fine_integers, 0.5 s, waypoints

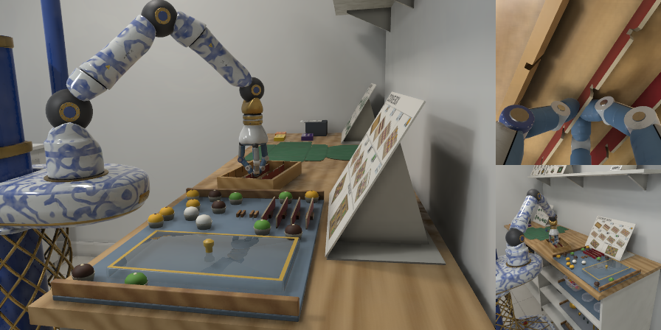R 483 277 26, 0 1 -100, 98 -20 0, 0, tips 0 -7 145, 5 6 143, -5 6 143. Base. Camera 729 -1019 307, -20 96 -19, 98 19 -4
48315,27718,2584,-24297,-19803,-21,0,0,-685,14461,534,595,14287,-500,595,14297,0,0,0

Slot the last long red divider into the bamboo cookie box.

48328,27722,2600,-24298,-19803,-31,337,0,-961,14463,728,757,14300,-686,756,14307,12,-26,0
